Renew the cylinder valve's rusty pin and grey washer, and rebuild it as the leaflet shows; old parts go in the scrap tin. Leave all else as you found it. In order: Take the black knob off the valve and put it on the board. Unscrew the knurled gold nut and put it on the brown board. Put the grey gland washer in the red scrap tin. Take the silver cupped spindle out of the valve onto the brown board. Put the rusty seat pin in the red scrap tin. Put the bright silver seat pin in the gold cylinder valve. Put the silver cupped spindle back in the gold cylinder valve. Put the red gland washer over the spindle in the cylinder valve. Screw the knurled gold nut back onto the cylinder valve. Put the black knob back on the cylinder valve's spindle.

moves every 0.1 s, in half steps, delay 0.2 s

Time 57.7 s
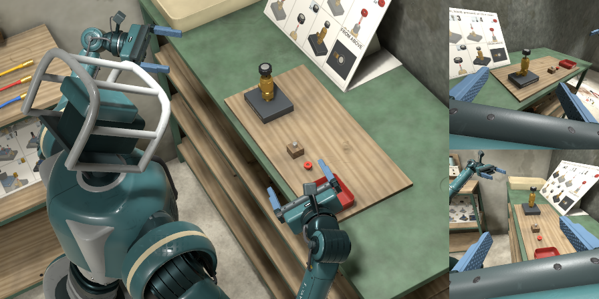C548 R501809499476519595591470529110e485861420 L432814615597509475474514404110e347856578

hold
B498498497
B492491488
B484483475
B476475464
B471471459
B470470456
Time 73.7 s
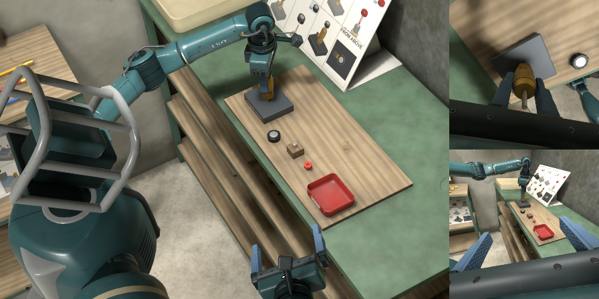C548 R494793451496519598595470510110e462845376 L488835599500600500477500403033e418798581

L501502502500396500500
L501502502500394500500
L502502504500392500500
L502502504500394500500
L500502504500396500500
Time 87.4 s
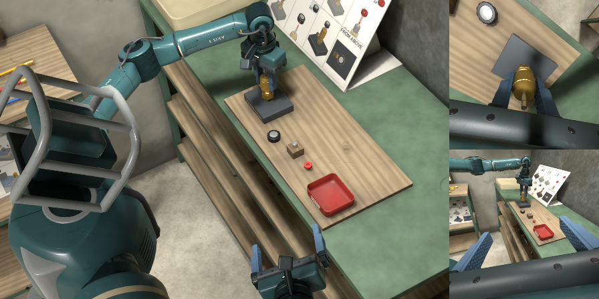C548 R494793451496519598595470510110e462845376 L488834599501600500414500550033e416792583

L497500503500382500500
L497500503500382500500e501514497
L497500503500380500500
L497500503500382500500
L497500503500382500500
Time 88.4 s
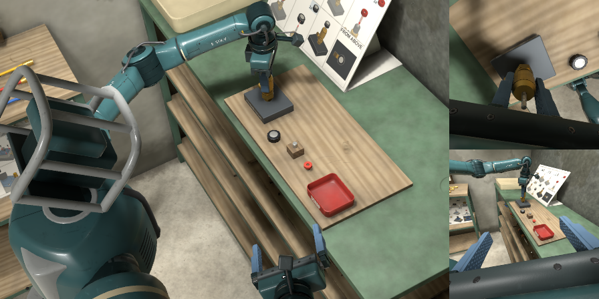C548 R494793451496519598595470510110e462845376 L489834599500600500498500400033e417796582

L496500502500382500500
L496500502500382500500
L496500502500384500500
L496500502500380500500
L496500502500380500500
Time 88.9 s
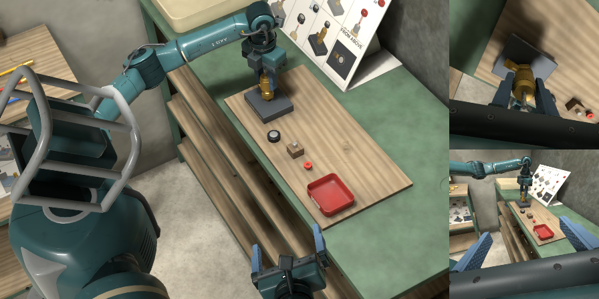C548 R494793451496519598595470510110e462845376 L488834599500600500585500447033e418797581

L496500502500382500500
L498500501500382500500
L498500501500380500500
L498500501500380500500
L498500501500384500500
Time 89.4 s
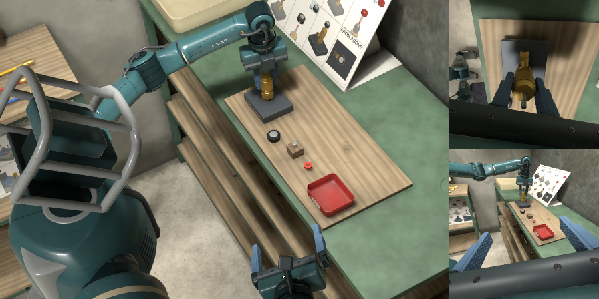C548 R494793451496519598595470510110e462845376 L488834599500600500588500547033e418799580

L498500501500386500500
L498500501500390500500
L499500503500428500500
L499500503500470500514
L499500503500494500508
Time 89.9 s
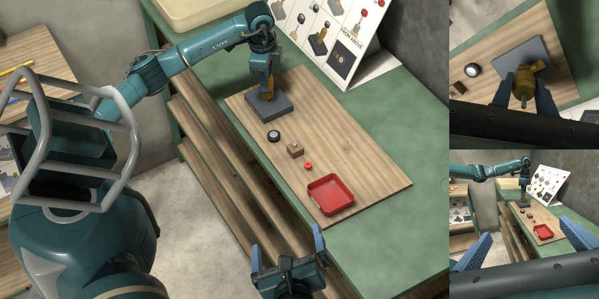C548 R494793451496519598595470510110e462845376 L488834599501600500508500600033e419802580

hold
hold
hold
hold
L500500500500548500500
L500500500500594500500
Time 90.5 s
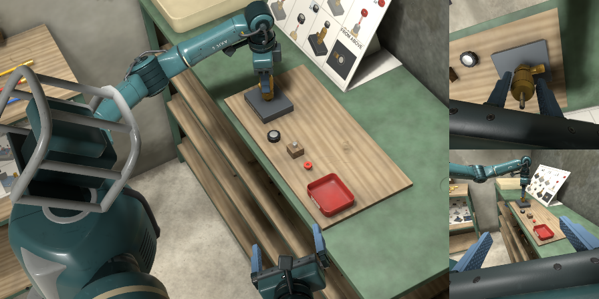C548 R494793451496519598595470510110e462845376 L488834599500600500503500600041e419802580

L500500500500616500500
L500500500500616500500
L500500500500616500500
L500500500500616500500
L500500500500616500500
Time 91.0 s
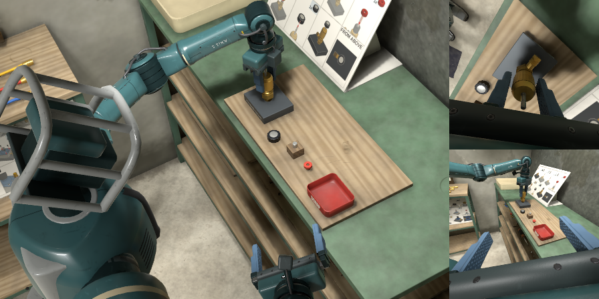C548 R494793451496519598595470510110e462845376 L488834599500600500576500565041e418799580

L500500500500616500500
L500500500500618500500
L500500500498616501500
L500500500500614500500
L500500500500616500500
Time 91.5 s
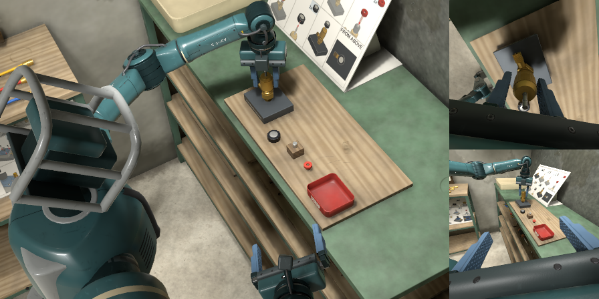C548 R494793451496519598595470510110e462845376 L488834599500600500594500467041e418797581

L500500500499616498500
L500500500499618498500
L500500500500618500500
L500500500500616500500
L500500500500616500500
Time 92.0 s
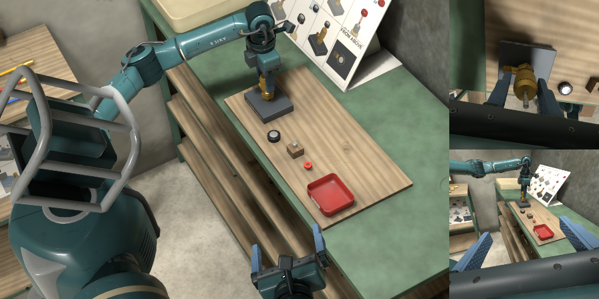C548 R494793451496519598595470510110e462845376 L488834599500600500519500402041e417795582

L500500500500616500500
L500498500500614500500
L500498500500618500500
L500500500500616500500
L500500500498618501500
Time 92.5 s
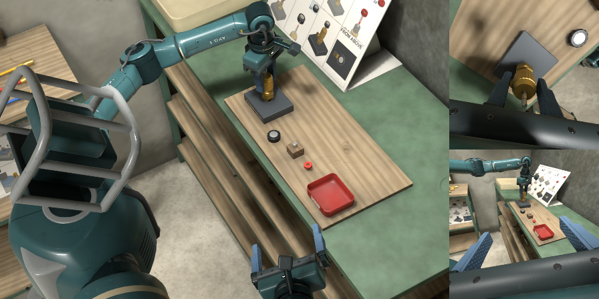C548 R494793451496519598595470510110e462845376 L488834599500600501425501434041e416793582

L500500500498616501500
L500500500500616500500
L500500500500616500500
L500500500500616500500
L502500499500618500500
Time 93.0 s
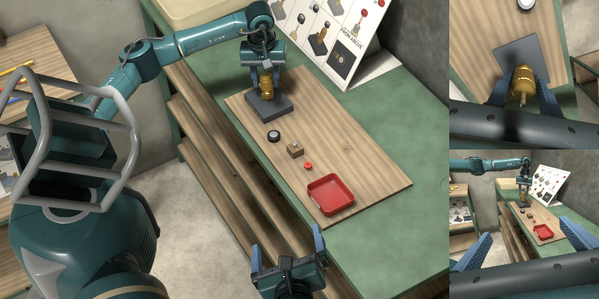C548 R494793451496519598595470510110e462845376 L488834599500600500405500531041e416792583

L500500500500610500500
L500500500500570500500
hold
hold
L500500500500500500460
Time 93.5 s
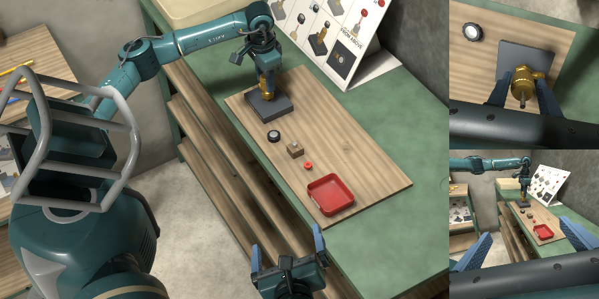C548 R494793451496519598595470510110e462845376 L488834599500600500460500591041e416791583

hold
hold
hold
L499500503500492500500
L499500503500456500500
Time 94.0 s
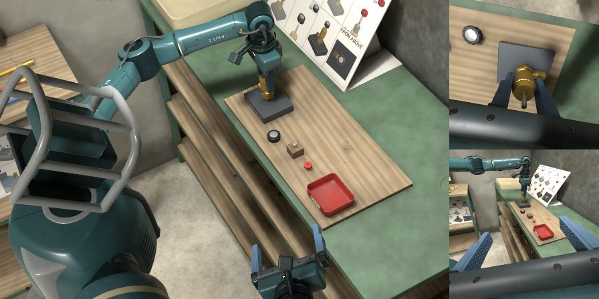C548 R494793451496519598595470510110e462845376 L488834599500600500460500592034e416791583

L499500503500418500500
L499500503500398500500
L499500503500392500500
L499500503500392500500e505512498
L497500503500392500500
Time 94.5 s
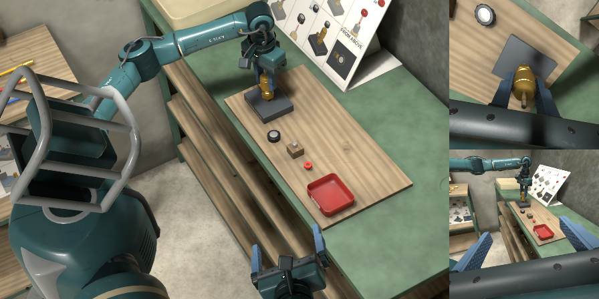C548 R494793451496519598595470510110e462845376 L488834599500600500417500556034e416792583

L497500503500390500500
L497500503500390500500
L497500503500390500500
L497500503500392500500
L497500503500390500500
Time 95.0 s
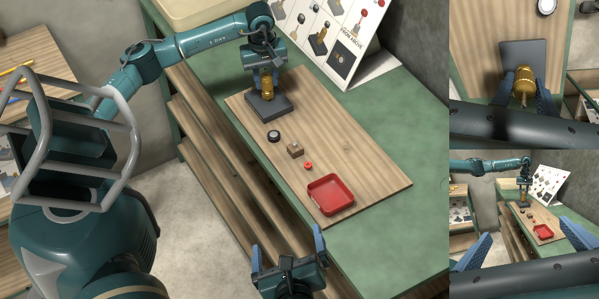C548 R494793451496519598595470510110e462845376 L488834599500600500406500465034e417794582

L497500503500392500500
L497500503500390500500
L497500503500390500500
L496500502501390502500
L496500502501392502500
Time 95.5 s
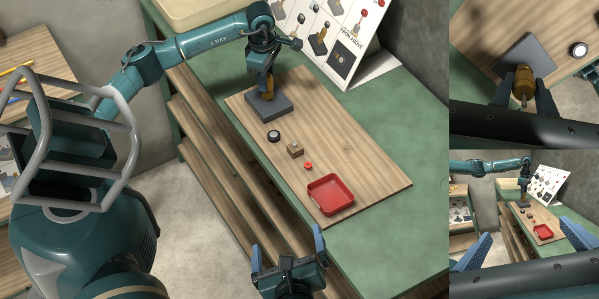C548 R494793451496519598595470510110e462845376 L488834599500600500476500403034e417795582

L496500502500392500500
L496500502500392500500
L496500502500392500500
L496500502500392500500
L496500502498390501500
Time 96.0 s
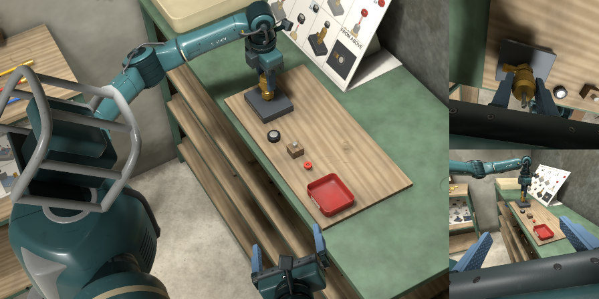C548 R494793451496519598595470510110e462845376 L488834599500600500565500424034e418797581

L496500502498396501500
L496500502500434500500
L498500501500472500500
L498494501
L498490501
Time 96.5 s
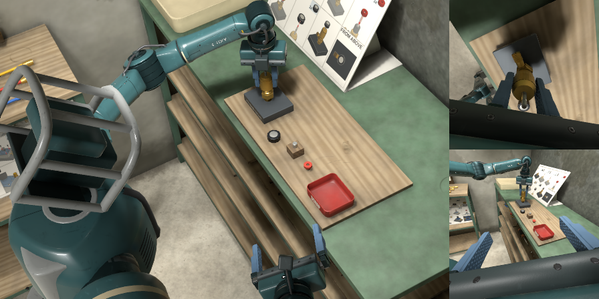C548 R494793451496519598595470510110e462845376 L488834599501600500599499490034e418798581

L498490501
hold
hold
hold
L500486500
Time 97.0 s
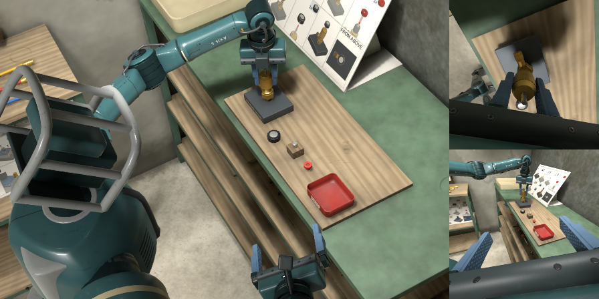C548 R494793451496519598595470510110e462845376 L488832599500600500600500491034e418797581

L500472500
L502452499
L502440499e509466500
L500432500e508450503
L504436494e510444502
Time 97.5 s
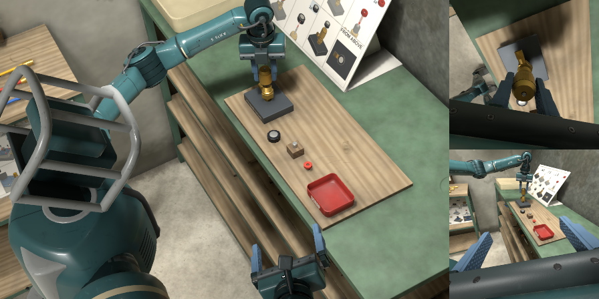C548 R494793451496519598595470510110e462845376 L488825599500600500600500491034e419793581

L526458471e521454493
Re501500502 L550488445e538470481
L566508427e551484471
L569518424
L565538425
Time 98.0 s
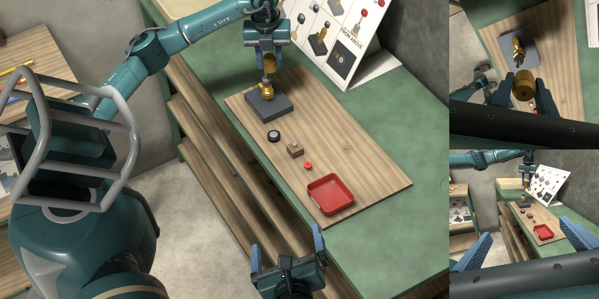C548 R494793451496520598595470510110e462845376 L495815592500600500600500491034e426783578

L560560432
L550580445
L542588455
L533590461
L530586465
